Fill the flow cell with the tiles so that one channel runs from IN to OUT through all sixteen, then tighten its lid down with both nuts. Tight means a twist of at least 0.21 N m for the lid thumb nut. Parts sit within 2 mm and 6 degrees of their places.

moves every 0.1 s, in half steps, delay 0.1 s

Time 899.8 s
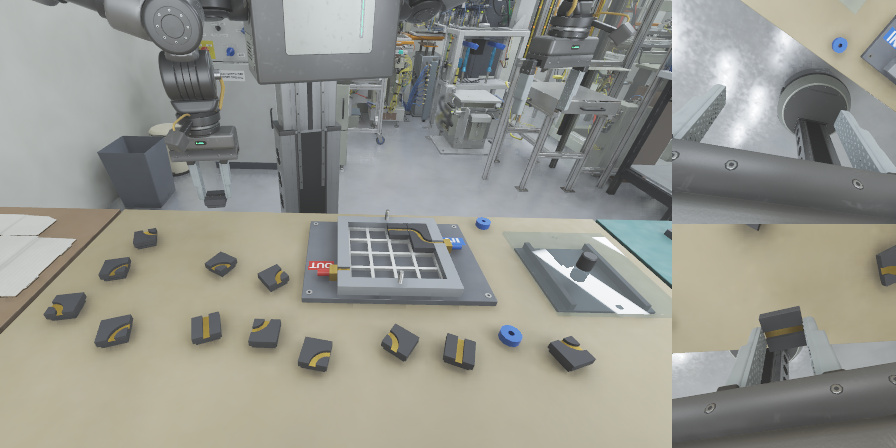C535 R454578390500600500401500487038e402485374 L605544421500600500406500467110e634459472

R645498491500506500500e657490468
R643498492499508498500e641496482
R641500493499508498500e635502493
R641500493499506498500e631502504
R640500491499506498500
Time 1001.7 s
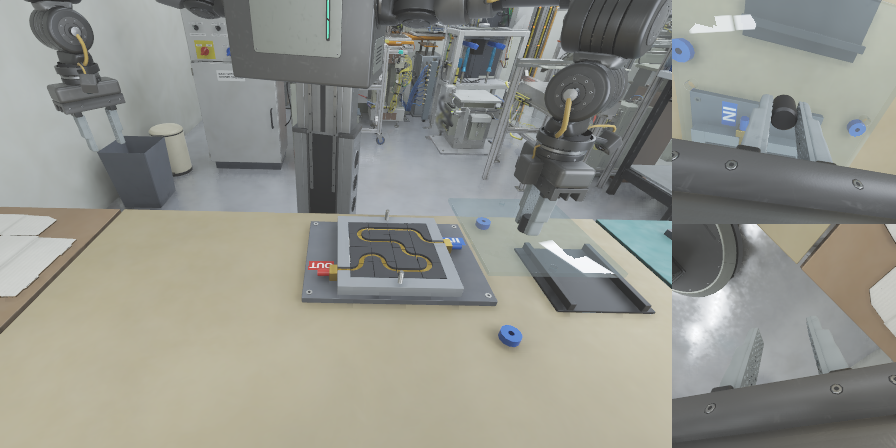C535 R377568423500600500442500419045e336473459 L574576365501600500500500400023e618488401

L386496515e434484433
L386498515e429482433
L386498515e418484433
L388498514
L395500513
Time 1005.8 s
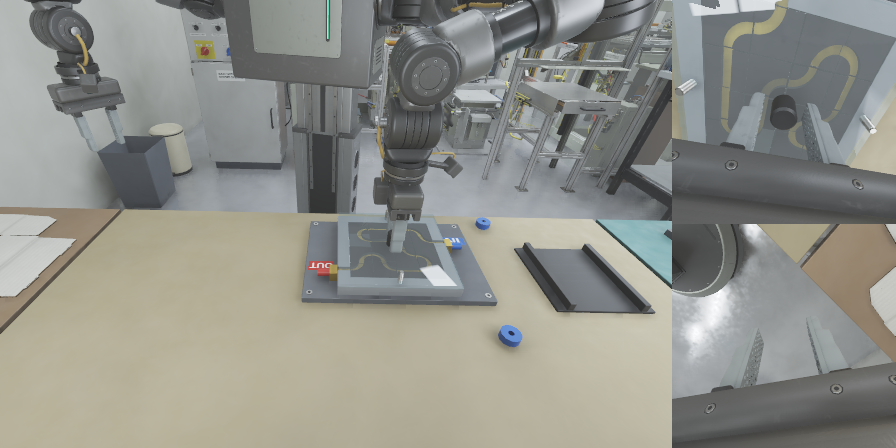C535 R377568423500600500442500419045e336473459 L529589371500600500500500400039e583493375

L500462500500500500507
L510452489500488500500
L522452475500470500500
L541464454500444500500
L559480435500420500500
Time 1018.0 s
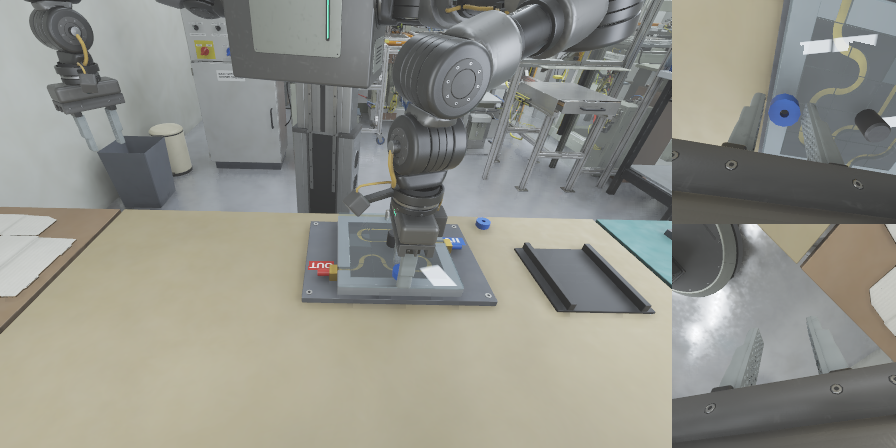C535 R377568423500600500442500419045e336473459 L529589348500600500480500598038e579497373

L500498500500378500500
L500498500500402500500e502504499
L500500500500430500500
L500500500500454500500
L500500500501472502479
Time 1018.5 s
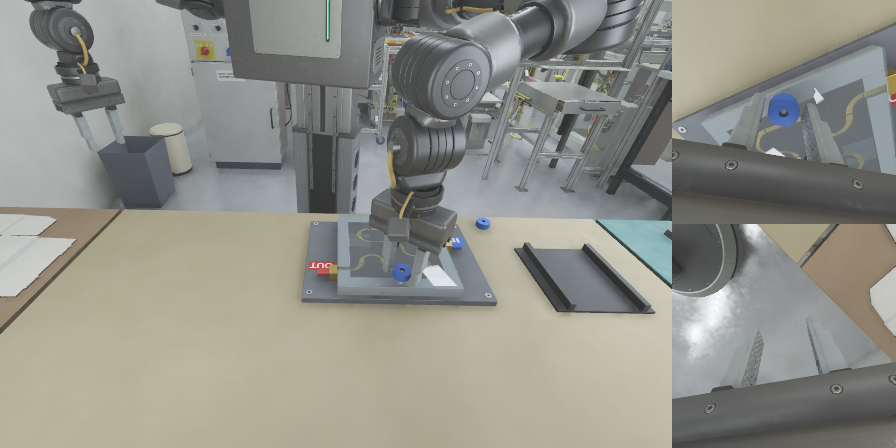C535 R377568423500600500442500419045e336473459 L529589348500600500415500553038e579497373

hold
L500500500500496500500
hold
hold
hold
hold
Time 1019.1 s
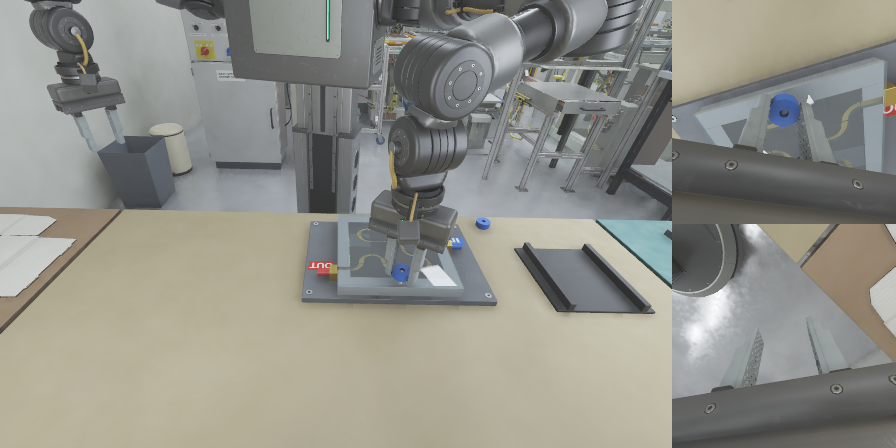C535 R377568423500600500442500419045e336473459 L529589348500600500413500550027e579498373

hold
L500500500500542500500
L500500500500584500500e495484498
L500500500500608500500
L500500500500618500500
L500500500500624500500
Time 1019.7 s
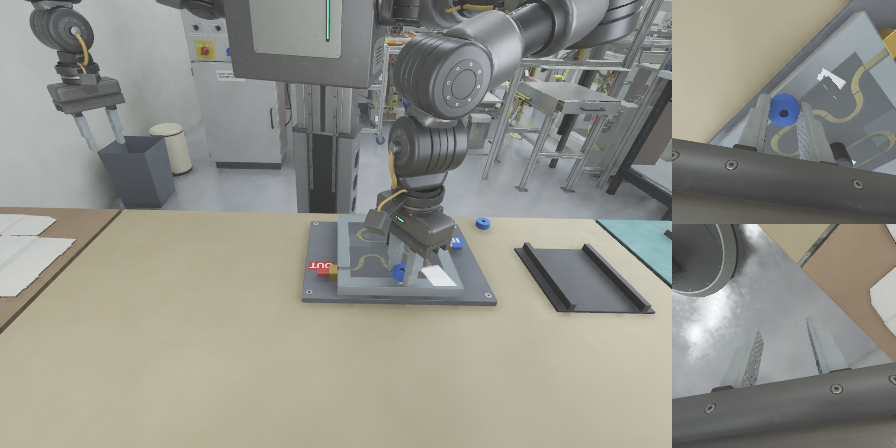C535 R377568423500600500442500419045e336473459 L529589348500600500477500597027e578495373

L500500500500624500500e492476497
L500500500500626500500
L500500500500624500500
L500500500500626500500
L500500500500624500500e493480499
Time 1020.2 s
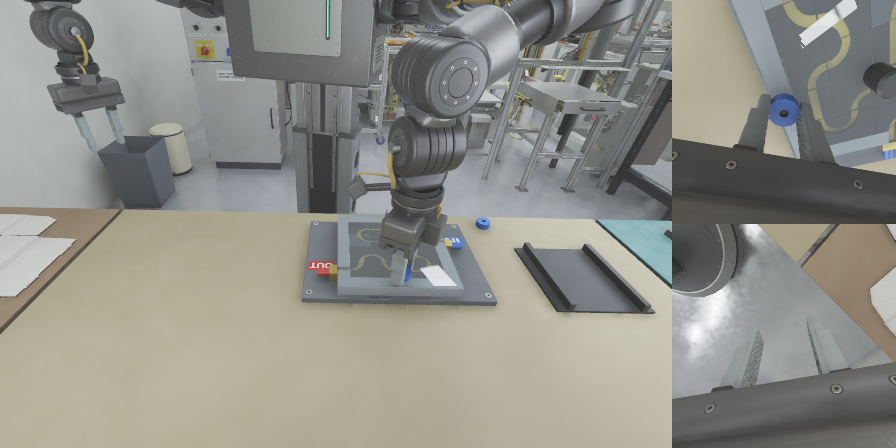C535 R377568423500600500442500419045e336473459 L529589348500600500578500563027e576490372

L500500500500626500500
L500500500500626500500
L500500500500624500500
L500500500500624500500e500496500
L500500500500626500500
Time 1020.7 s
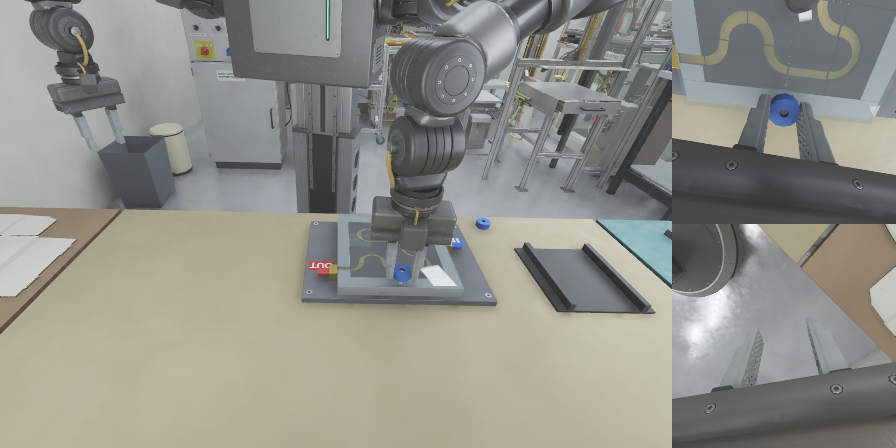C535 R377568423500600500442500419045e336473459 L529589348501600500595499468027e574487372

L500500500500626500500e500502500
L500500500500626500500
L500500500500626500500e503504501
L500500500500626500500
L500500500500624500500e500500500
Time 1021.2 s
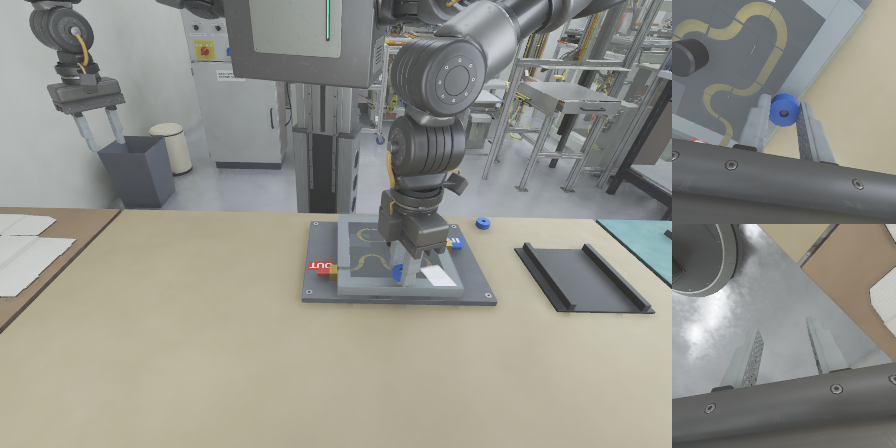C535 R377568423500600500442500419045e336473459 L529589348500600500501500400027e575486372

L500500500500626500500e500502500
L500500500500620500500
L500500500500598500500
L500500500500572500500
L500500500500546500500
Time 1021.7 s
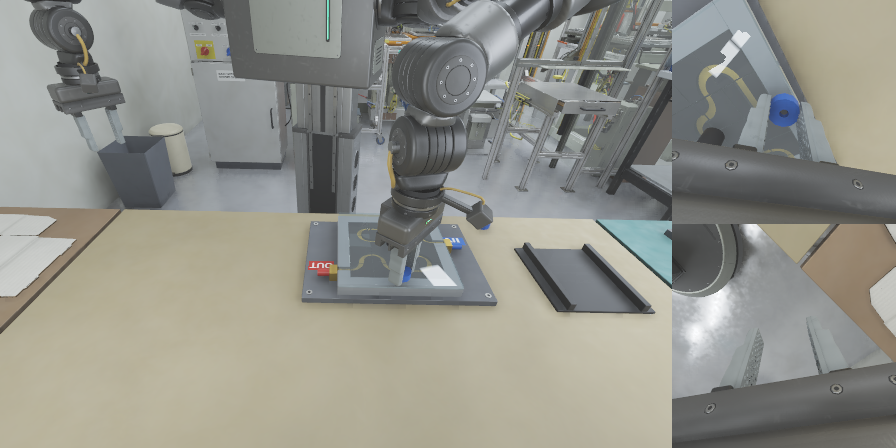C535 R377568423500600500442500419045e336473459 L529589348500600500424500435027e574485372

L500500500500528500510
L500500500500514500500
hold
hold
hold
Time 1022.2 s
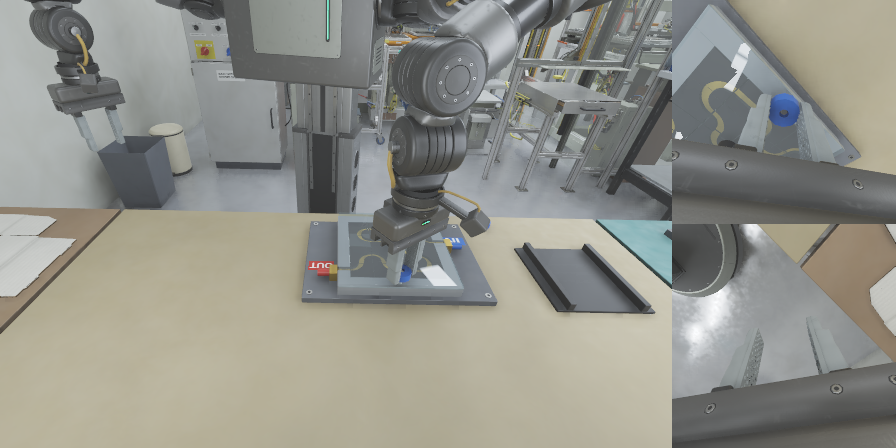C535 R377568423500600500442500419045e336473459 L529589348500600500419500442027e574485372

hold
L500500500500492500500
L500500500500458500500
L500500500500422500500
L503500501500394500500
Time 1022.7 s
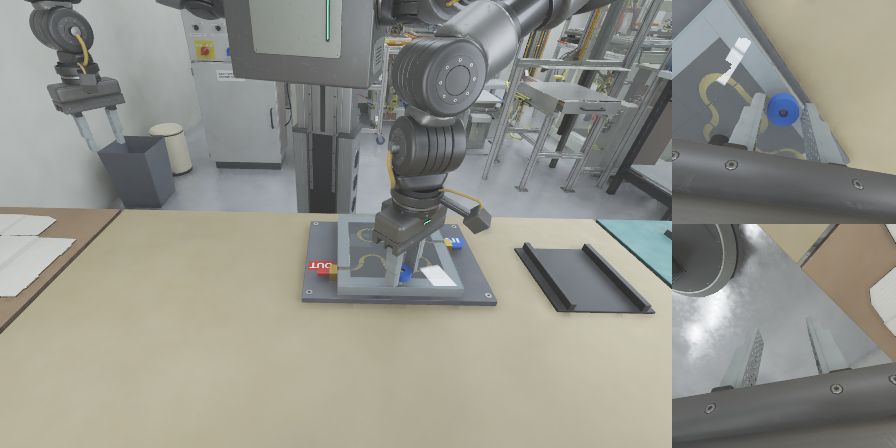C535 R377568423500600500442500419045e336473459 L529589348500600500438500421037e575486372

L501500502500380500500
L500500500500374500500
L500500500500376500500e504514500
L500500500500376500500
L500500500500376500500
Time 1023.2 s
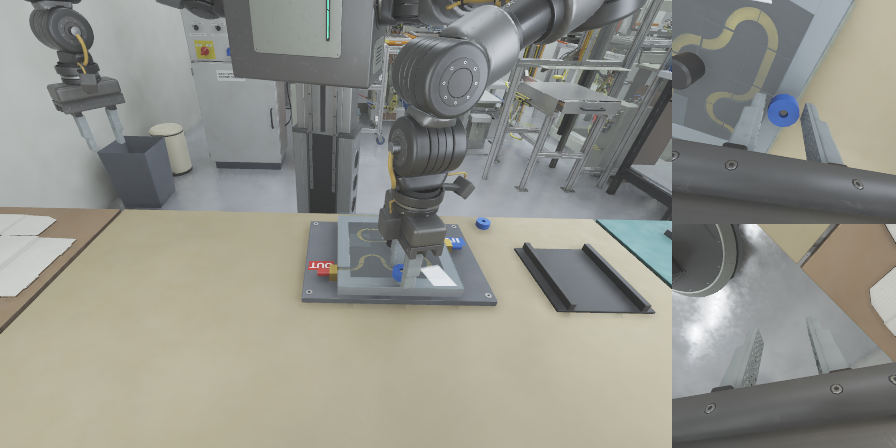C535 R377568423500600500442500419045e336473459 L529589348500600500552500415037e577491372

L501500502500376500500
L500500500500376500500
L500500500500376500500e504514500
L501500502500374500500
L500500500500374500500
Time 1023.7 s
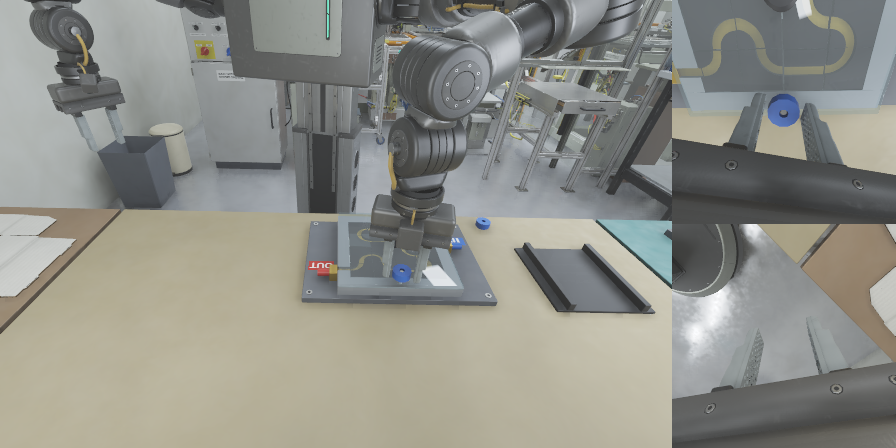C535 R377568423500600500442500419045e336472459 L529589348500600500600500510037e578496373

Re501500502 L500500500500374500500e500502500
L500500500500376500500
Re502500499 L500498500500376500500e500502500
L501500502500374500500e500496500
Re500500500 L500500500500374500500e497494499
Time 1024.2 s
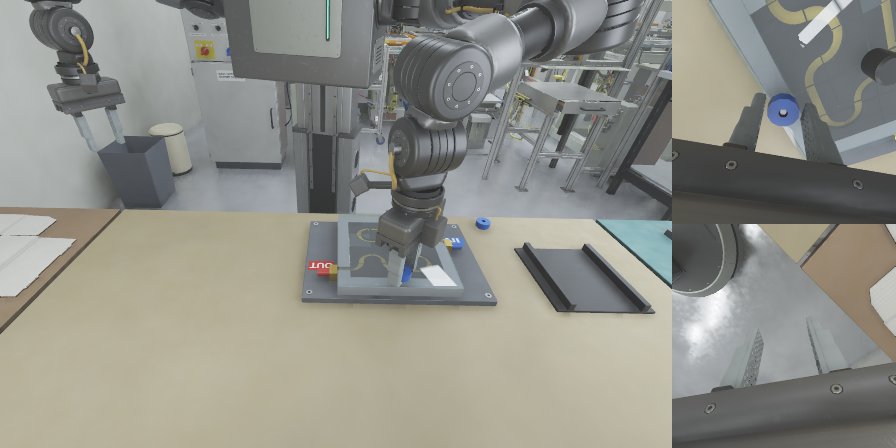C535 R377568423500600500442500419045e336472459 L529589348500600500535500594037e579496373

L498500501500376500500
L500500500500374500500e500500500
L500500500500374500500e499498498
L500500500500376500500
L500500500500376500500e499500498
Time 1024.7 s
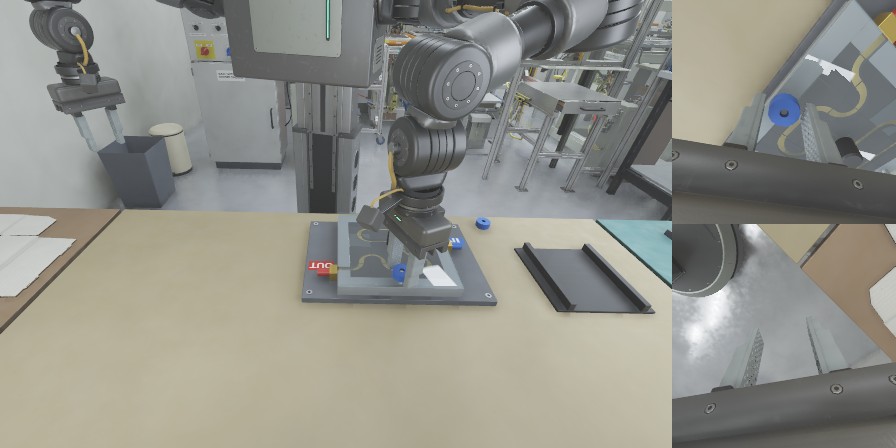C535 R377568423500600500442500419045e336473459 L529590348500600500439500579037e579497373

L500498500500380500500e498490501
L500498500500404500500
L500500500501434502480
L500500500501464502500
L501500502500486500500
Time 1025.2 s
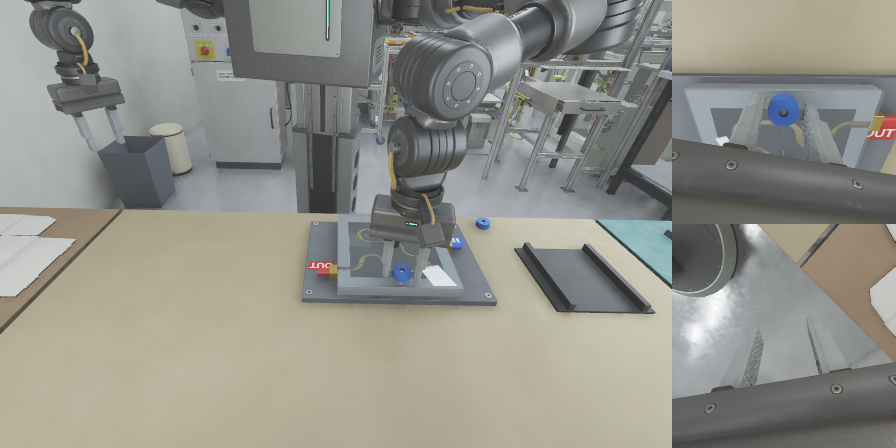C535 R377568423500600500442500419045e336472459 L529589348500600500401500516028e579497373

L501500502
hold
hold
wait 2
L501500502500542500500
L501500502500584500500e497484497
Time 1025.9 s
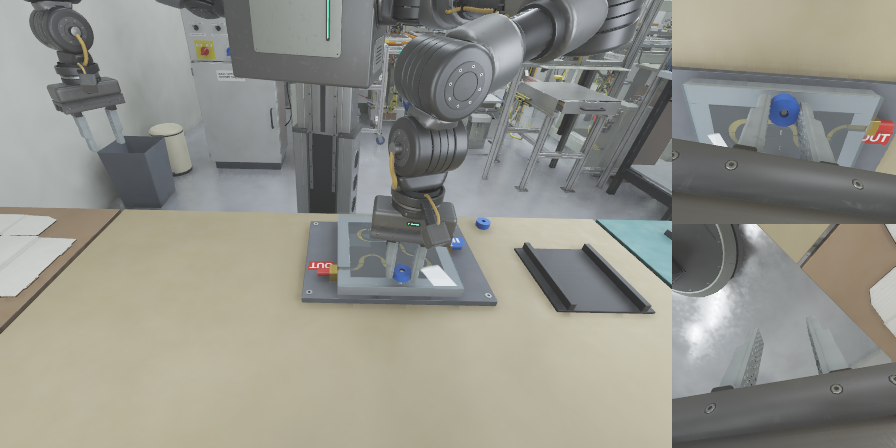C535 R377568423500600500442500419045e336472459 L529589348499600500403499525027e579497373

L501500502500612500500
L501500502500620500500
L501500502500624500500
L501500502500624500500e490482498
L500500500500626500500
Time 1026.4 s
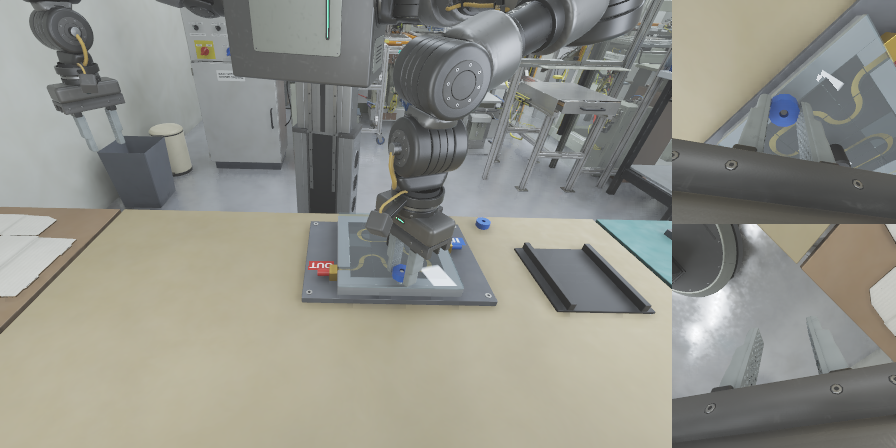C535 R377568423500600500442500419045e336472459 L529589348500600501474499597027e577493373

L500500500500626500500
L500500500498626501500e493476499
L502500499498624501500
L502500499500624500500
L502500499500626500500
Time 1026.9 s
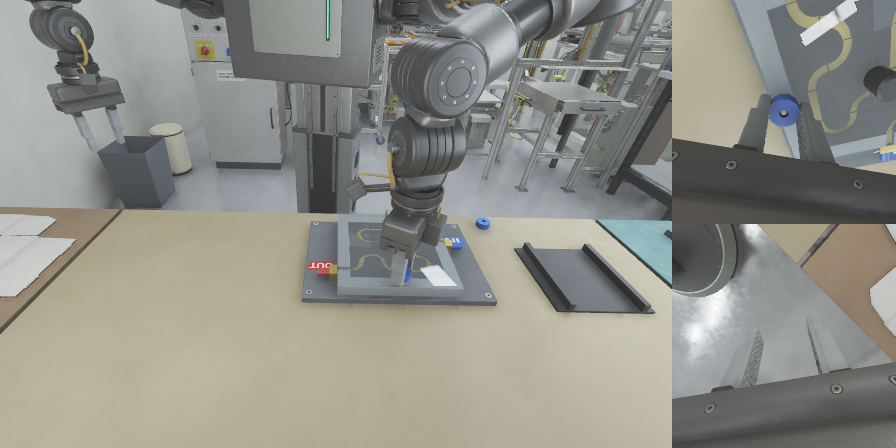C535 R377568423500600500442500419045e336472459 L529589348500600500568499573027e575488372

L502500499500624500500e500496500
L500500500500626500500
L500500500500626500500
L500500500500626500500e500498500
L500500500500626500500
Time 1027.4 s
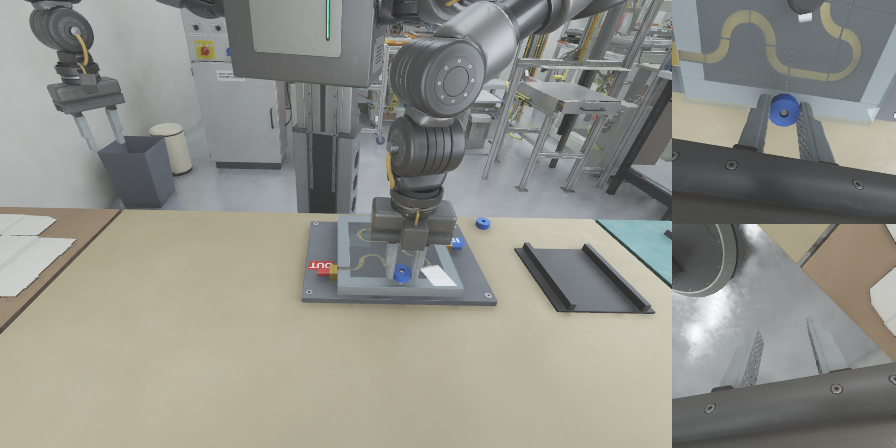C535 R377568423500600500442500419045e336472459 L529589348501600500596499471027e574486372

L500500500501626502500e503506501
L500500500500624500500
L500500500500626500500e507508501
L500500500500628500500
L500500500500626500500
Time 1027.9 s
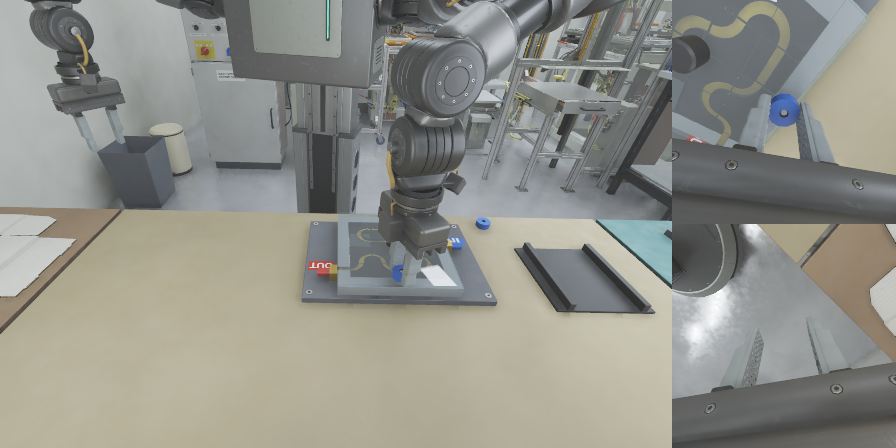C535 R377568423500600500442500419045e336472459 L529589348500600499515499401027e575487372

L500500500502626499500e500500500
L500500500500620500500
L500500500500596500500
L500500500500568500510
L500500500500538500500
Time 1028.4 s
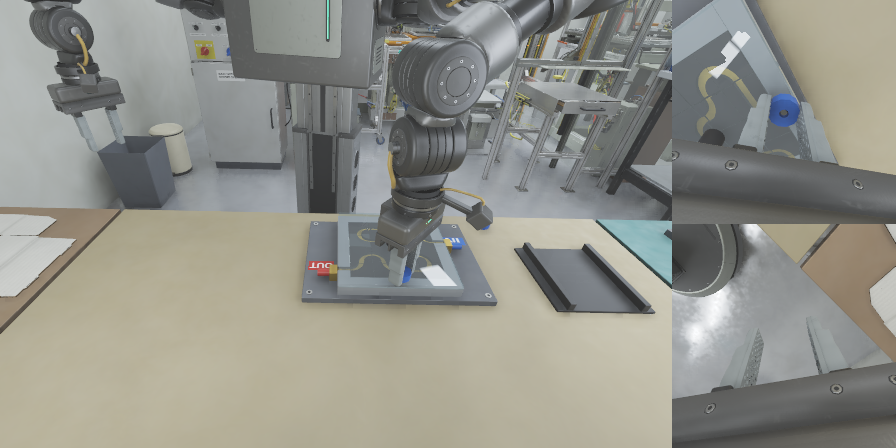C535 R377568423500600500442500419045e336472459 L529590348500600500422499437031e574486372

hold
hold
L501500502500492500500
L501500502500458500500
L500500500500420500500
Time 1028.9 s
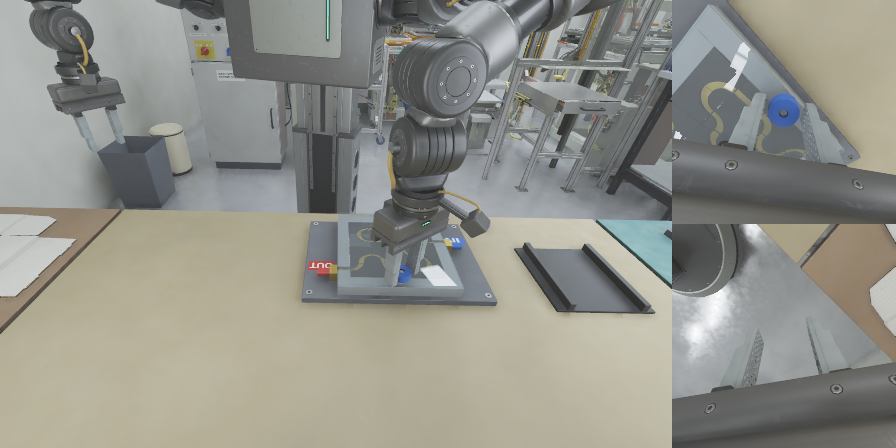C535 R377568423500600500442500419045e336472459 L529590348500600500422500438037e575486372

L500500500500392500500
L500500500500382500500
L500500500500376500500e504514500
L500500500500374500500
L501500502500374500500
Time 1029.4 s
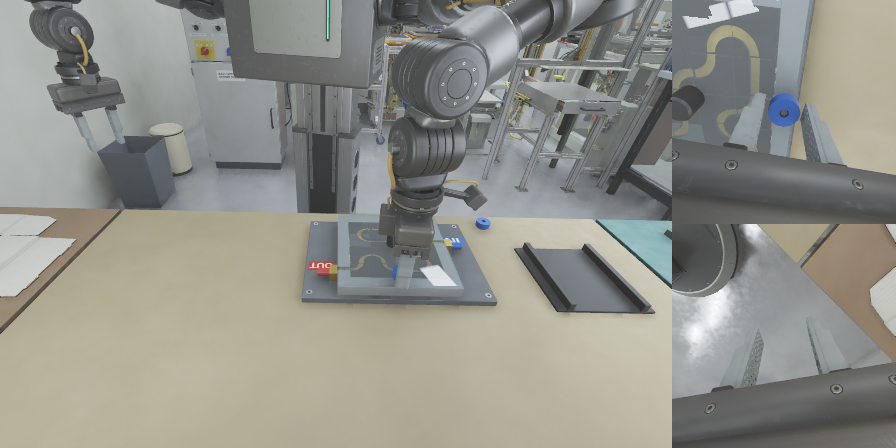C535 R377568423500600500442500419045e336472459 L529589348500600500521500402037e576491372

L501502502500376500500
L500500500500374500500
Re502500499 L500500500500376500500e503514501
L500500500500376500500
L500498500500374500500
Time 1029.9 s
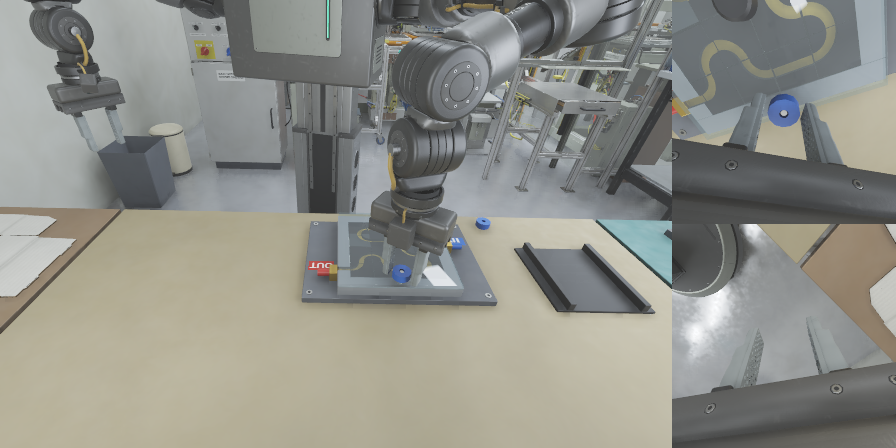C535 R377568423500600500442500419045e336472459 L529590348500600500597500475037e578495373

Re500502500 L500500500500374500500e503512501
L500500500500374500500e499498498
L499500498500376500500
Re502500499 L498498501500374500500e500500500
Re502500499 L501500502500374500500e497496499
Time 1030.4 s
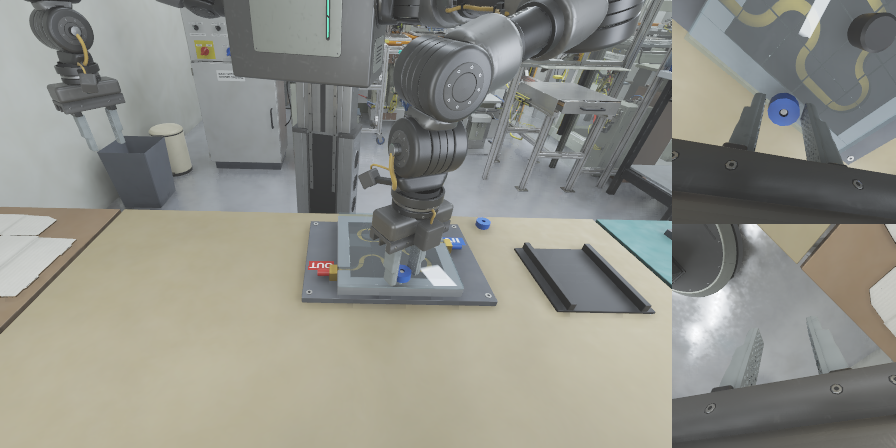C535 R377568423500600500442500419045e336472459 L529590348500600500564500577037e579497373

L500500500500374500500
L500500500500376500500e502508499
Re500502500 L501500502500376500500e497496499
L500500500500376500500
L499498498500376500500e500502500
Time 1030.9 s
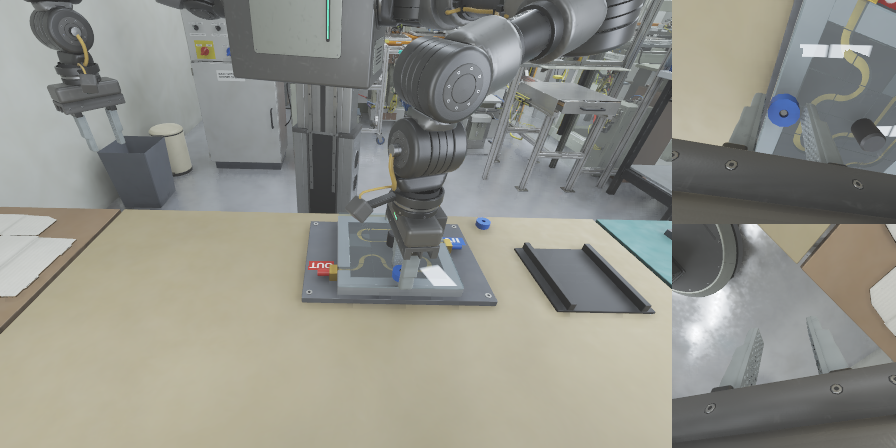C535 R377568423500600500442500419045e336472459 L529589348500600500468500595037e579497373

L501502502500376500500e499498498
L500500500500378500500
L500500500500402500500e500502500
L500500500501432502480
L501498502500464500500
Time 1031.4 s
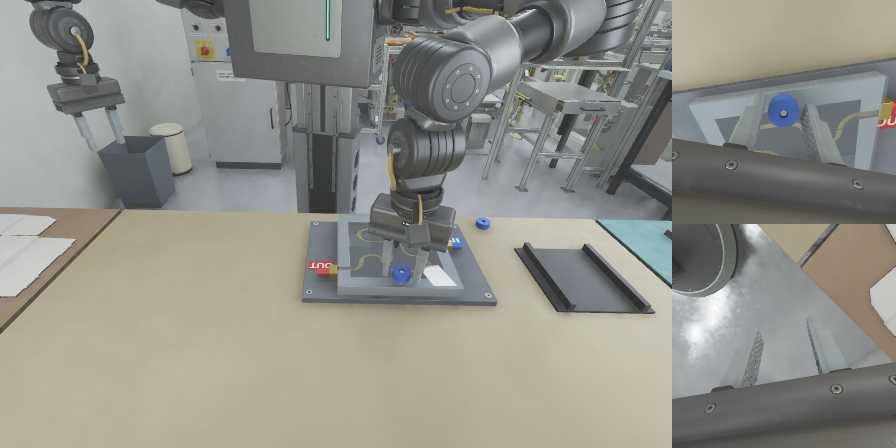C535 R377568423500600500442500419045e336473459 L529590348500600500402500522037e579498373

hold
hold
hold
hold
L500500500500542500500
L500500500500584500500
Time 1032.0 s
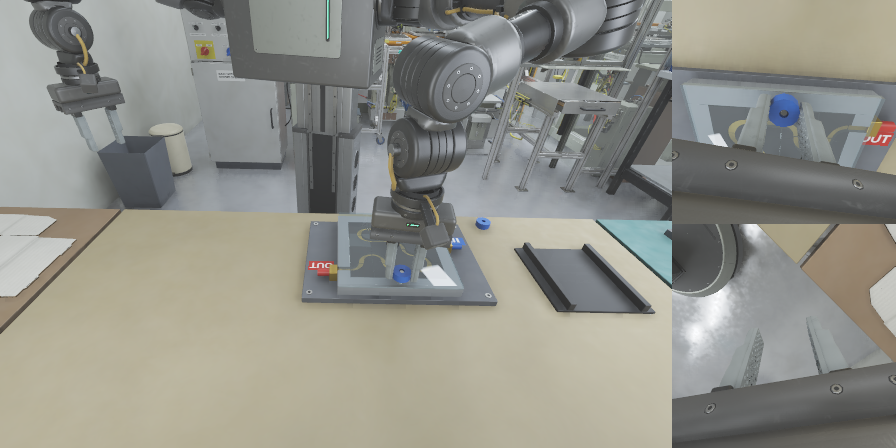C535 R377568423500600500442500419045e336473459 L529590348500600500403500526028e579498373

L500500500500610500500
L500500500500618500500e497482497
L500500500500624500500
L500500500500624500500e490480498
L500500500500626500500
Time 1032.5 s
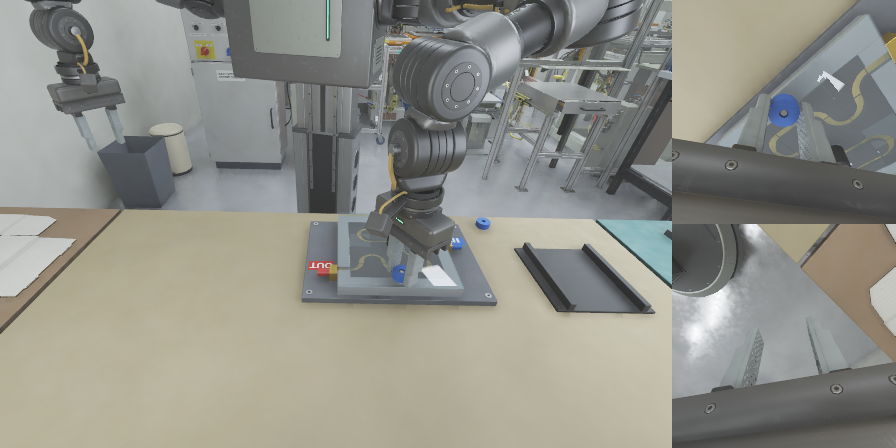C535 R377568423500600500442500419045e336473459 L529590348500600500474500597028e578494373

L500500500500626500500
L500500500500624500500e490478498
L500500500500626500500
L500500500500624500500
L500500500500626500500
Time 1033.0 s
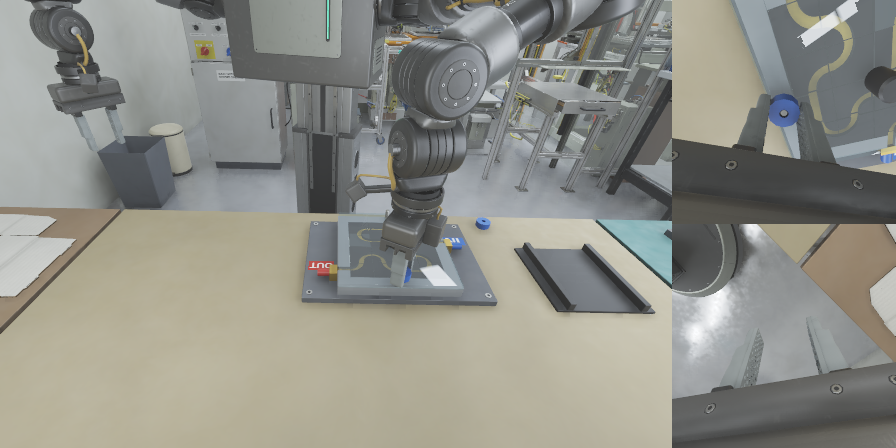C535 R377568423500600500442500419045e336473459 L529590348500600500568500573028e575489372

L500500500500624500500
L500500500500626500500
L500500500500624500500e500494500
L500500500500626500500e504506500
L500500500500626500500
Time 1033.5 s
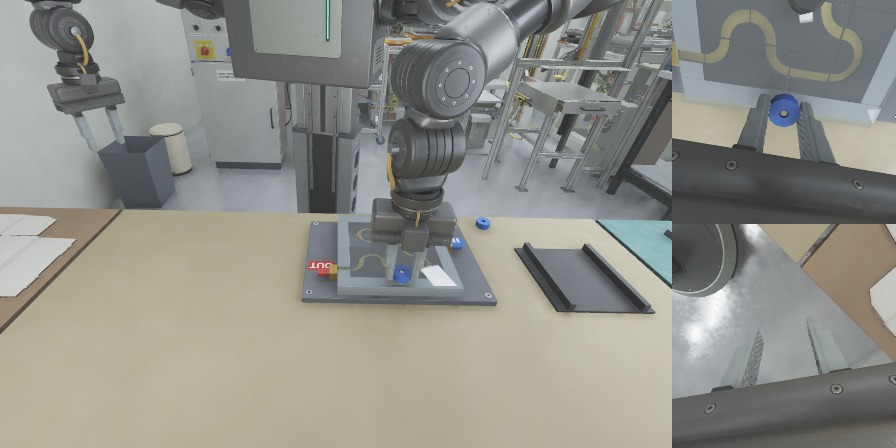C535 R377568423500600500442500419045e336472459 L529590348500600500592500460028e574487372

L500500500500626500500e500500500
L500500500500628500500
L500500500500624500500e500500500
L500500500500626500500e507504501
L500500500500626500500
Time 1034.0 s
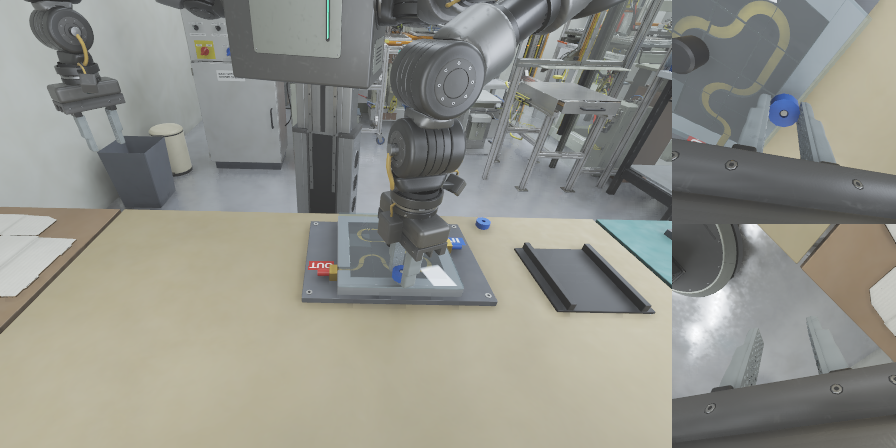C535 R377568423500600500442500419045e336472459 L529590348500600500504500400028e574487372

L500500500500624500500e507504501
L500500500500620500500
L500500500500596500500
L500500500500568500510
L500500500500538500500
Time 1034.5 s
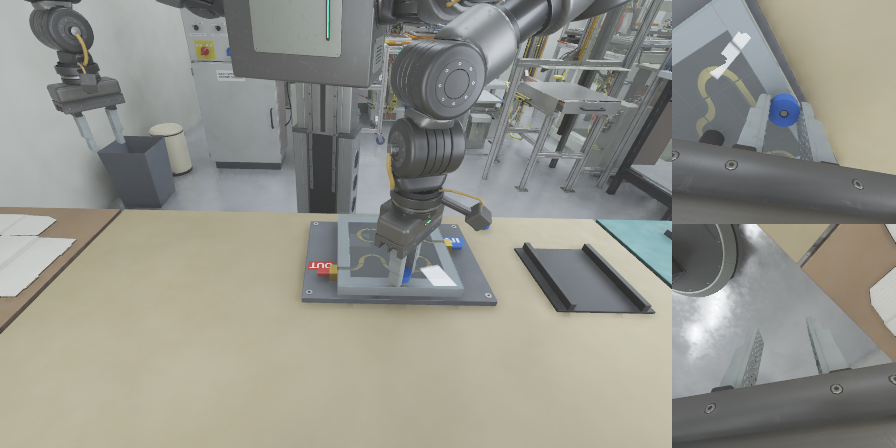C535 R377568423500600500442500419045e336472459 L529590348500600500423500437028e574487372

hold
hold
L500498500500492500500
L500498500500458500500
L500500500500420500500
